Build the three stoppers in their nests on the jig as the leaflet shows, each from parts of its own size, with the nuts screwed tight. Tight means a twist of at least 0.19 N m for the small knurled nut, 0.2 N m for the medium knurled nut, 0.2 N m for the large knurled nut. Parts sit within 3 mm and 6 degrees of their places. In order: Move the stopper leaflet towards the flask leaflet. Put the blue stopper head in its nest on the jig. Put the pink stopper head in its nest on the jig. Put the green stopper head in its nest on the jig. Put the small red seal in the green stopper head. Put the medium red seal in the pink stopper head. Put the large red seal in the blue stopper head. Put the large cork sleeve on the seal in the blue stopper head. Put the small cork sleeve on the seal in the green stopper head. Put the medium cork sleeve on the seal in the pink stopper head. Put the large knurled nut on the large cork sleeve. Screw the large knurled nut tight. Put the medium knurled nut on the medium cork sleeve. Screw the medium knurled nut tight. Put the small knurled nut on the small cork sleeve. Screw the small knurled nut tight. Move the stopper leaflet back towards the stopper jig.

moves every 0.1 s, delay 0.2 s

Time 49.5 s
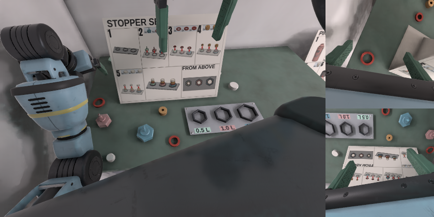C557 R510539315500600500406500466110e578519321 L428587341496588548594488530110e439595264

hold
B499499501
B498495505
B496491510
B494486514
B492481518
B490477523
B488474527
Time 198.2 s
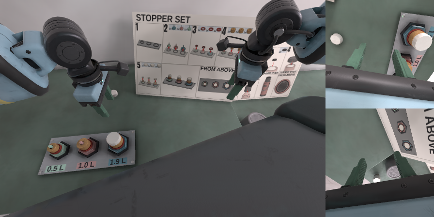C557 R555588326500600500533500594060e625534293 L450591312500600500499500400057e388540267

L485508550e525503517
L488519543e525508515
L490528534
L494528520
L498523508
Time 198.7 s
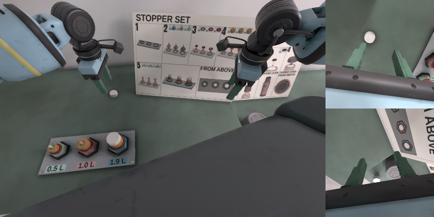C557 R555588326500600500533500594060e625534293 L442595338500600499498499400057e400542274

L500513502
hold
hold
hold
L499506501
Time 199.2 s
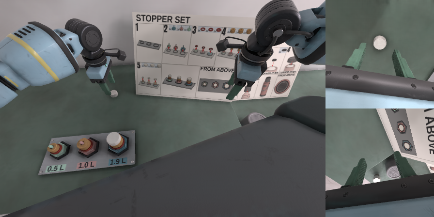C557 R555588326500600500533500594060e625534293 L440604344500600500498500400057e404547276

L499513501
L500519500
L501520500
L502517500
L501512501
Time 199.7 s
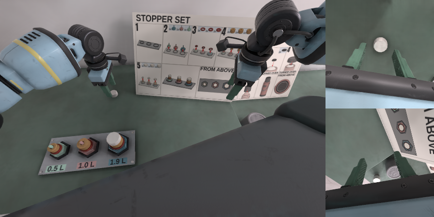C557 R555588326500600500533500594060e625534293 L440609344500600500498500400057e404549276

L500507500
hold
hold
L500500500500500500466
L499500500
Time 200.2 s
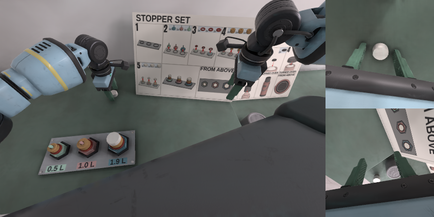C557 R555588326500600500533500594060e625534293 L441615344500600500498500400057e405552276

hold
hold
hold
hold
hold
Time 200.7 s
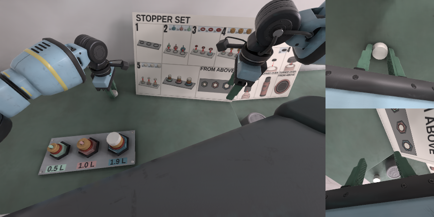C557 R555588326500600500533500594060e625534293 L440615344500600500498500400032e405552276

hold
L500489499500499500500
L500477496500496500500e493486499
L499470485500491500500e482482493
L498471472500485500500
L495478462499482500500
L493486456499482500500
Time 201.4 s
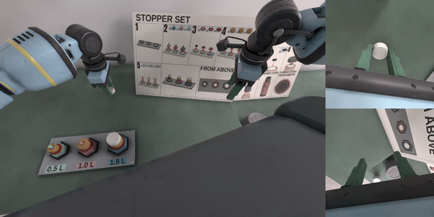C557 R555588325500600500533500594060e625534293 L440605339500600501508501400032e401547274

L493491453499482500500
L495492452499481499500e469496474
L494492453499481499500e473495475
L493492454499482500500e475496475
L492493454499482500500e477497474
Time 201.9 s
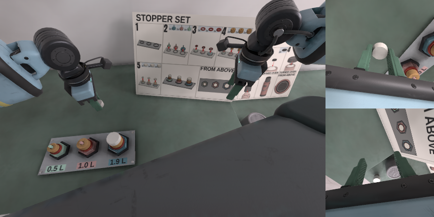C557 R555588326500600500533500594060e625534293 L437598315500600501542501409032e383544262

L492494454499481500500
L494496456499482500500
L496500459499483499500
L498504470499487499500
L499507481499492500500
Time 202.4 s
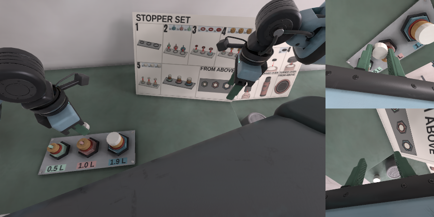C556 R555588326500600500533500594060e625534293 L433594291500600500570500429032e371543248

L500506491
L500502498500499500500
L500500500
L500500500
hold
L499501499
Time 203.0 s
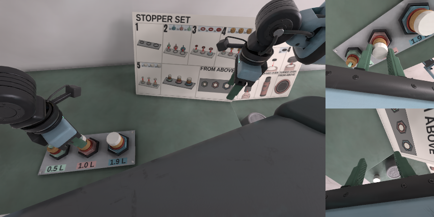C557 R555588326500600500533500594060e625534293 L432596284500600500577500437032e367544242

L498502498
L499503498
L500503499
L501504500
L501504500
L500503500
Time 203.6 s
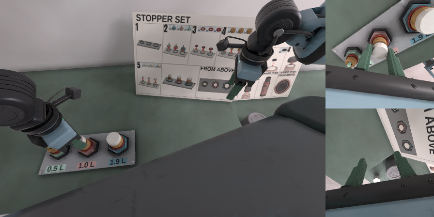C557 R555588326500600500533500594060e625534293 L432598283500600500577500436032e367545242

L500504500
hold
hold
hold
L500500500500521500500e500496500
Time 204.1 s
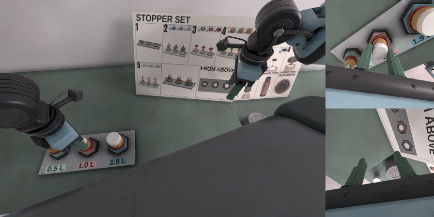C557 R555588326500600500533500594060e625534293 L432599283500600500577500436032e367546242

L500500500500541500500
L500500500500548500500
L500500500500549500500
L500500500500549500500
L500500500500549500500e499496500
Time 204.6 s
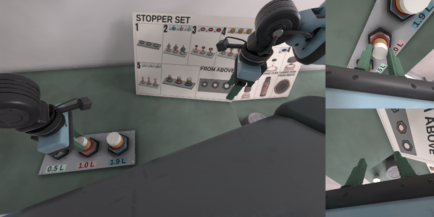C557 R555588326500600500533500594060e625534293 L432599283500600500530500404032e367545242

L500500500500549500500
L500500499500549500500
L500500499500549500500
L500500499499549500500e500497500
L500500499499548500500
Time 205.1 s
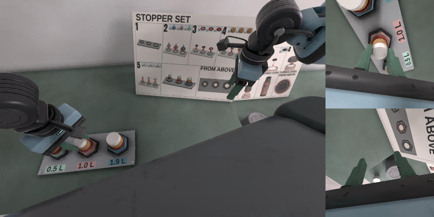C557 R555588325500600500533500594060e625534293 L432599283500600501441501419032e367544241

L499500499499549500500
L499500499499549500500
L499500499500549501500e501497501
L500500499500549501500
L500501499499549501500
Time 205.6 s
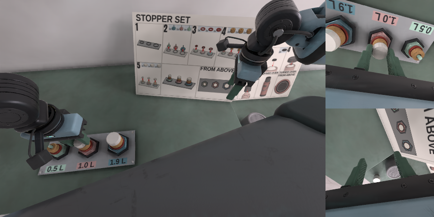C557 R555588326500600500533500594060e625534293 L432599284501600500400501498032e367544241

L499501499499548501500
L499500499499541500514
L499500499500505500508e500497500
L499501500500467500500e500498500
L500500500500449500500
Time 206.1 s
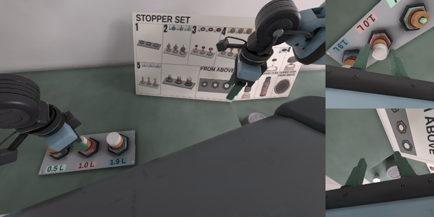C557 R555588326500600500533500594060e625534293 L432599283500600500429500570046e367544242

L500500500500445500500
L500500500500445500500e501500501
L500500501500445500500
L500500500500445500500
L500500500500445500500
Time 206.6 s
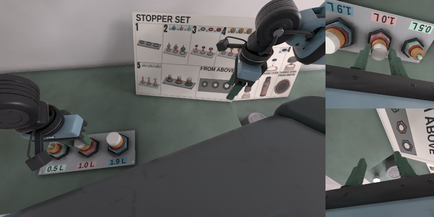C557 R555588326500600500533500594060e625534293 L432599283500600500402500482040e367544242

L500500500500445500500e501499501
L501500500500445500500
L501499500500445500500
L500500500500445500500
L500500500500445500500e499499500
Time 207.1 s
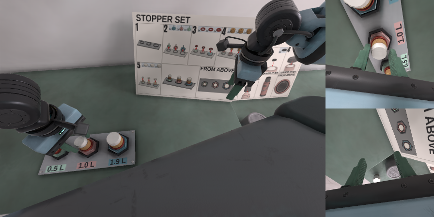C557 R555588326500600500533500594060e625534293 L432599283500600500466500406040e367544242

L500500500500445500500
L500500500500445500500
L500500500500445499500
L500500500500445499500e500500499
L500500500500445500500
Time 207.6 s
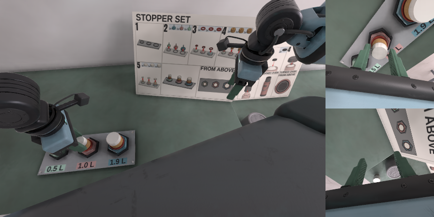C557 R555588325500600500533500594060e625534293 L432599283500600500564500423040e367545242

L500500500500445500500
L500500500500445500500e500501500
L500500500500445500500
L501500500500446500500
L501500500500446500500e499499500
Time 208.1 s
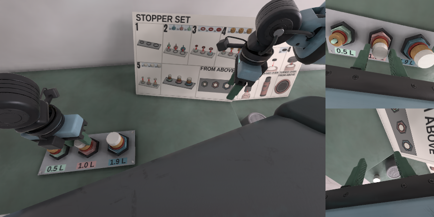C557 R555588326500600500533500594060e625534293 L432599283500600500598500517040e367546242

L500500500500445500500
L499500500500445500500
L499500500500445499500
L499500500500445500500
L500500500500449500500e500499500
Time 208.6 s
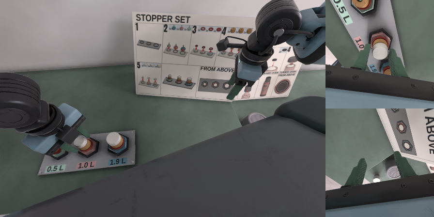C557 R555588325500600500533500594060e625534293 L432599283500600500535500594040e367547242

L501500500500469500500
L500500500500489500500
hold
hold
L500499500500523500483
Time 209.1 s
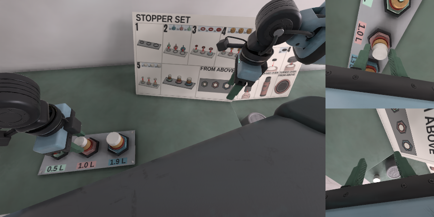C557 R555588326500600500533500594060e625534293 L432599283500600500476500597040e367547242

L500499500500546500500
L501500500500555500500
L501500500500555500500e500496501
L501500500500555500500
L501500500500555500500
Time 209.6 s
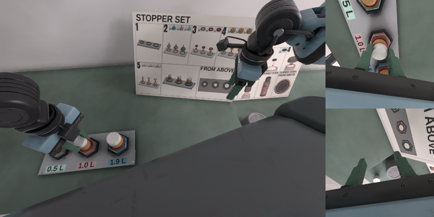C557 R555588326500600500533500594060e625534293 L432599283500600500540500592032e367547242

L501500500500555500500
L500500500500555499500e500498499
L500500500499555499500
L500500499499555500500
L501500499500555500500e501497501
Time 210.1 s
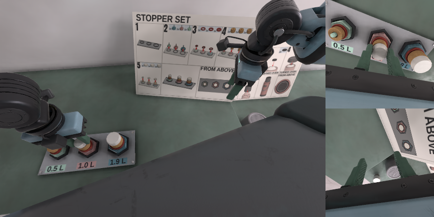C557 R555588326500600500533500594060e625534293 L432599283500600500599500511032e367546242

L500500499500555500500
L500500499499555500500
L500500499499555500500
L501500499499555500500e500496501
L501499499500555500500
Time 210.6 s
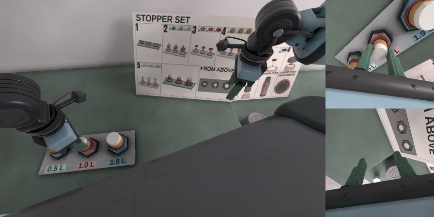C557 R555588326500600500533500594060e625534293 L432599283500600500560500420032e367546242

L500500499500555500500
L500500499499555500500
L500500499499555500500e500497501
L500500500500555500500
L500500500500555500500
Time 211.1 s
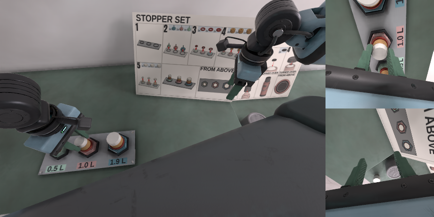C557 R555588326500600500533500594060e625534293 L432599283500600500461500408032e367545242

L500500500500555500500
L500500500500555500500e500497500
L500500500500555500500
L500500500500555500500
L500500500500555500500e500498500
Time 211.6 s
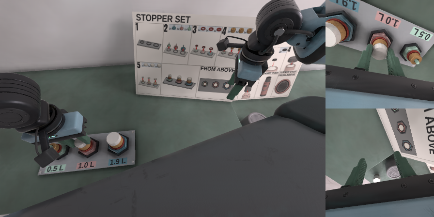C557 R555588325500600500533500594060e625534293 L432599283500600500401500487032e367544242

L500500500500555500500
L501500500500547500514
L501500500500509500509
L500500500500468500500e500499500
L499500499500448500500
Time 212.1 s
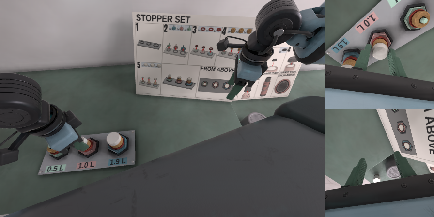C557 R555588326500600500533500594060e625534293 L433599283500600500429500570043e367543242

L499500499500445500500
L500500500500445500500e499500499
L500500501500445500500
L500500500500445500500
L500500500500445500500
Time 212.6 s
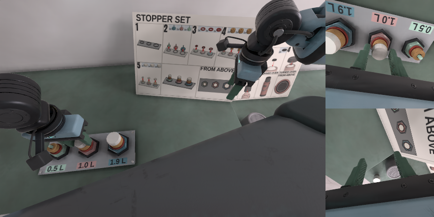C557 R555588326500600500533500594060e625534293 L432599283500600500402500482041e367544242

L500500500500445500500e500499500
L500500500500445500500
L500500500500445500500
L500500501500445500500
L500501501500445500500e501500501
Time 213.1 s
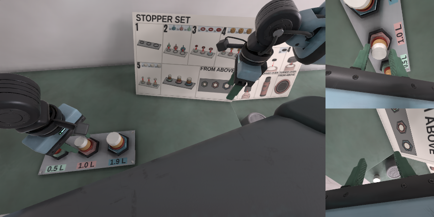C557 R555588326500600500533500594060e625534293 L432599283500600500466500406041e367544242

L500501500500445500500
L500500499500445500500
L500500499499445500500
L500500500499446500500e500499501
L500500501500445500500
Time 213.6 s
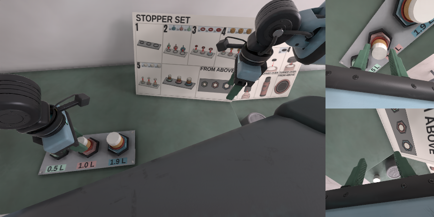C557 R555588326500600500533500594060e625534293 L432600283500600500564500424041e367546242

L500500501500445500500
L500500500500445500500
L500500500500445500500e500500500
L501500500500446500500
L501500500500446500500
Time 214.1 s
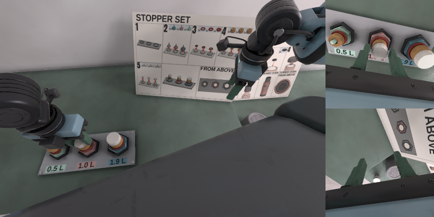C557 R555588326500600500533500594060e625534293 L432600283500600500598500517041e367547242

L500500500500445500500
L500500500500445500500e500499500
L499500501500445500500
L500499501500445500500
L500499500500449500500
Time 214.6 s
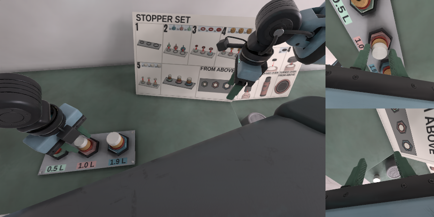C557 R555588326500600500533500594060e625534293 L433600284500600500535500594041e367547242

L500499500500468500500
hold
hold
hold
L500501500500523500483e499495500
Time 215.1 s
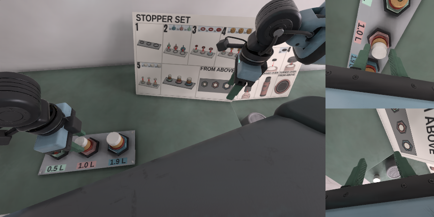C557 R555588326500600500533500594060e625534293 L432599284500600500476500597041e367548242

L501501499500546500500
L501500499500554500500
L500500499500555500500
L500500499500555500500
L500500500500555500500e499496499
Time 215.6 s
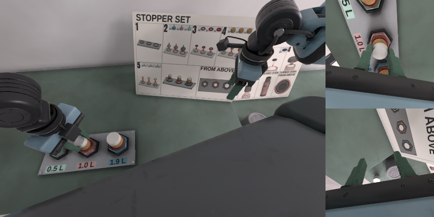C557 R555588325500600500533500594060e625534293 L433599283500600500540500592032e367547242

L500500500500555500500
L500500500500555500500
L500501500500555500500
L500501500500555500500e501498501
L501500500500555500500
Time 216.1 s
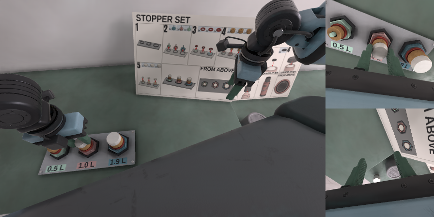C556 R555588326500600500533500594060e625534293 L432600283500600500599500511032e367547242

L501500500500555500500
L501500500500555500500e501498501
L501500500500555500500
L501500500500555499500
L501500500500555499500e500497500
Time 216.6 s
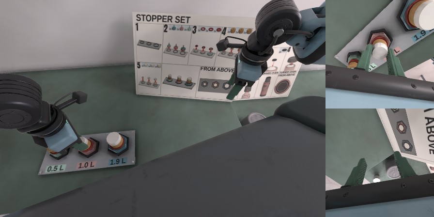C557 R555588326500600500533500594060e625534293 L432600283499600500560500420032e367546242

L501500500500555500500
L501500500500555500500
L500500500500555500500
L500500501500555499500e501497500
L500500501500555499500
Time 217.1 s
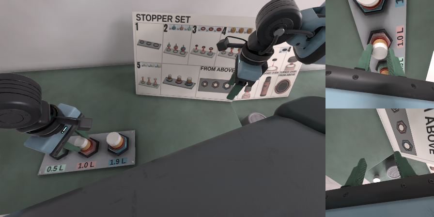C557 R555588325500600500533500594060e625534293 L432599283499600500461500408032e367545242

L500500500500555500500
L500500500500555500500
L501500500500555500500e499497500
L501500500500555500500
L500500500500555499500
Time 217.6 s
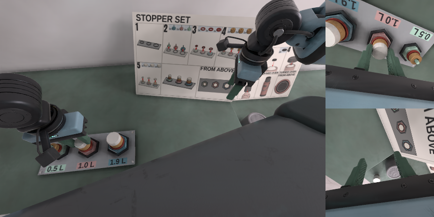C557 R555588326500600500533500594060e625534293 L432600283500600500401500487032e367544242

L500500500500555499500e499498498
L500500500500547499515
L500500500500509500508
L500500500500468500500
L500500500500448500500e500500500
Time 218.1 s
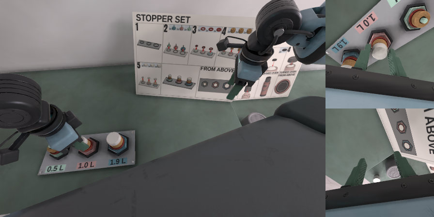C557 R555588326500600500533500594060e625534293 L432600284500600500429500570040e367543242

L500500499500445500500
L500500500500445500500
L500500500500445500500
L500500500500445500500e500499500
L501500500500445500500
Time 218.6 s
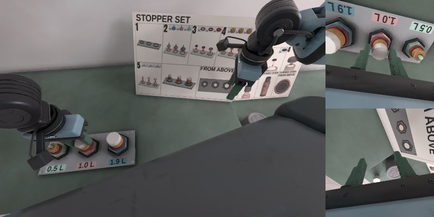C557 R555588326500600500533500594060e625534293 L432600283500600500402500482040e367544242

L501500500500445500500
L500501500500445500500
L499500500500445500500e500500500
L499500500500445500500
L500499500500445500500
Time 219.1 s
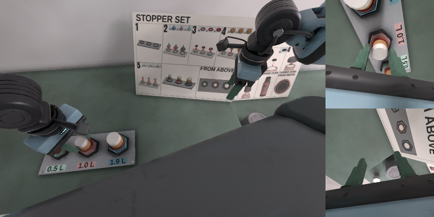C557 R555588326500600500533500594060e625534293 L432600283500600500467500406040e367545242

L500500500500445500500e500500500
L500500501500446500500
L500500501500446500500
L500500500500445500500
L500500500500445500500e500500500
